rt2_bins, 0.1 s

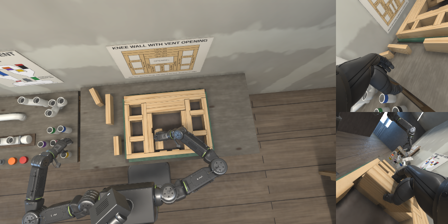R 378 -175 180, -1 27 -96, -3 96 27, 32, tips 13 16 104, 18 61 105, 3 61 105, -10 60 103, -23 59 92. L 384 421 249, 0 -1 -100, -88 48 0, 48, tips 13 -9 104, 18 -70 105, 3 -69 105, -10 -70 102, -23 -72 92. Base. Camera 304 -232 1460, 20 -2 -98, -10 -100 0

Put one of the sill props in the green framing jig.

0 128 128 122 129 128 129 202 128 128 128 128 128 128 128 128 128 128 128 128 128 128 128 128 128 128 128 128 128 102 128 128 128 128 128 128 128 128 128 128 128 128 128 128 128 128 128 128
